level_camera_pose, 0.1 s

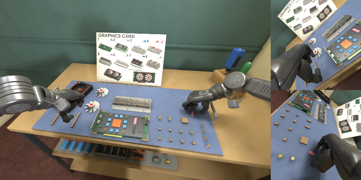R 266 492 370, -3 100 -6, -92 0 39, 9, tips 17 30 106, 18 64 108, 7 43 75, -10 40 66, -21 39 60. L -238 392 301, 0 100 0, -27 0 -96, 26, tips 16 -18 107, 16 -75 107, 6 -44 74, -10 -40 66, -21 -39 59. Base. Camera 515, -1 68 74, 100 2 0
R567623343497600494408500539009t500500500i500500500m500500500r500500500l500500500 L440598325500600500473500404026t500500500i500500500m500500500r500500500l500500500 B500500500

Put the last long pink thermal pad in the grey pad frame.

Rt500499500r500500501 L441598325500600500473500404026
